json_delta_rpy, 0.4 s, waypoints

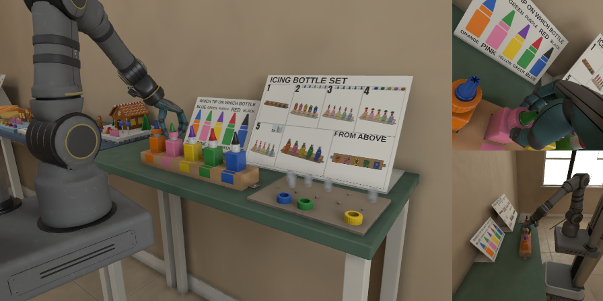R 409 189 112, -1 1 -100, 98 -22 -1, 26, tips 13 19 104, 20 58 105, 6 57 105. Base. Camera -97 -661 329, 62 74 -28, 76 -65 -4

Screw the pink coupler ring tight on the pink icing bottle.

{"arm": {"position": {"x": 0.7, "y": 0.4, "z": -0.6}, "rotation": {"roll": -0.3, "pitch": -0.5, "yaw": -53.5}, "grip": 0.14, "thumb": {"thumb_x": 2.7, "thumb_y": 14.0, "thumb_z": -3.0}, "index": {"index_x": -0.5, "index_y": -6.2, "index_z": -1.8}, "middle": {"middle_x": -0.3, "middle_y": -8.1, "middle_z": -2.6}}, "base": {"forward": 0.4, "left": -0.7, "turn_left": 0.0}}
